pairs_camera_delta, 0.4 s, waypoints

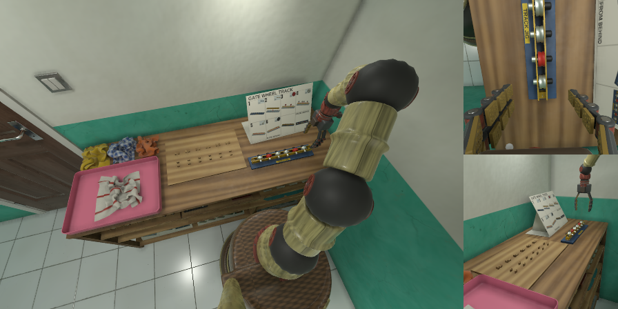R 432 -89 966, 1 51 86, -24 -83 50, 89. Base. Camera 934, 0 -52 -85

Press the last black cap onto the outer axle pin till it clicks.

position x=-3 y=-16 z=-38 rotation rx=-0.2 ry=-0.1 rz=+0.0 grip=+2 | base forward=+0 left=+0 turn_left=+0.0
